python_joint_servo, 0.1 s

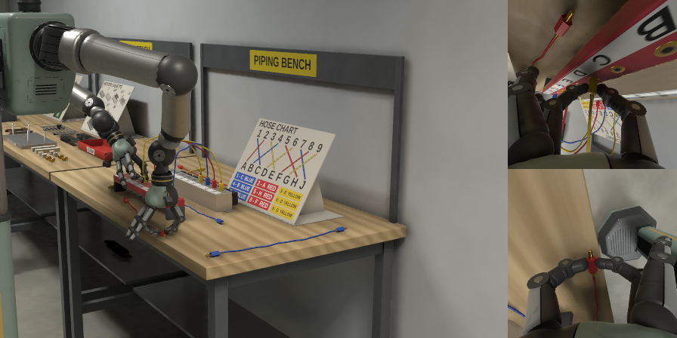R joints 77 62 -124 123 -54 -27 -29, 304 -300 8, -3 0 -100, -99 13 2, 8, tips 0 -15 129, 23 93 137, 0 12 130, -23 90 139. L joints 53 64 -95 124 -19 -21 -24, 424 116 82, 35 -56 -75, 82 57 -4, 8, tips 0 14 144, 23 -83 142, 0 -12 146, -23 -87 141. Torso joints 876. Base. Camera -490 -2064 608, 52 83 -21, 85 -53 0
right.servo_j([1.348, 1.089, -2.156, 2.155, -0.942, -0.473, -0.500])
right.gripper.move(0.008)
right.move_thumb(0.000, -0.015, 0.129)
right.move_index(0.023, 0.093, 0.137)
right.move_middle(0.000, 0.012, 0.130)
right.move_ring(-0.023, 0.090, 0.139)
left.servo_j([0.924, 1.124, -1.659, 2.164, -0.336, -0.372, -0.419])
left.gripper.move(0.008)
left.move_thumb(0.000, 0.014, 0.144)
left.move_index(0.023, -0.083, 0.142)
left.move_middle(0.000, -0.012, 0.146)
left.move_ring(-0.023, -0.087, 0.141)
torso.move(0.876)
base.move(0.000, 0.000, 0.000)

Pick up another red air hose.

right.servo_j([1.342, 1.102, -2.163, 2.143, -0.925, -0.472, -0.562])
right.gripper.move(0.007)
right.move_index(0.023, 0.090, 0.139)
right.move_ring(-0.023, 0.086, 0.141)
left.servo_j([0.924, 1.121, -1.660, 2.160, -0.336, -0.372, -0.419])
left.gripper.move(0.000)
left.move_thumb(0.000, 0.010, 0.143)
left.move_index(0.023, -0.079, 0.144)
left.move_middle(0.000, -0.005, 0.143)
left.move_ring(-0.023, -0.090, 0.139)
